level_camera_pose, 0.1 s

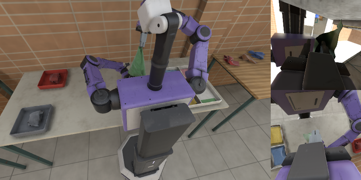R 52 385 682, -14 79 -60, -95 -28 -14, 2. L 24 725 698, 67 20 -71, 73 0 69, 37. Base. Camera 1667, 2 76 65, 100 -3 0
R513596421486579440405472486002 L506681424567520429573500569037 B500500500

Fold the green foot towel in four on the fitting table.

R513596421486579440405472486000 L507682423567520429573500569038
